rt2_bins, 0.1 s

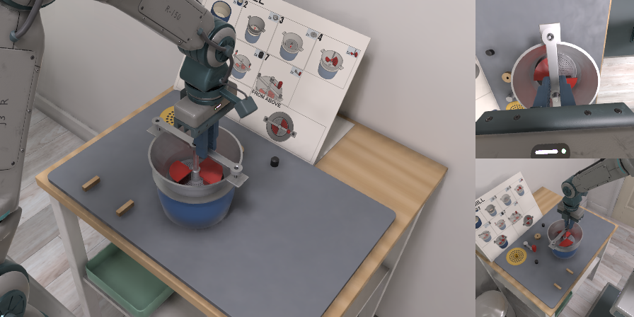R 517 33 187, 1 0 -100, -100 -1 -1, 14. Base. Camera -14 -419 857, 58 41 -71, 62 -78 5

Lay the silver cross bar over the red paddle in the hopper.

0 128 128 126 128 128 128 255 128 128 128
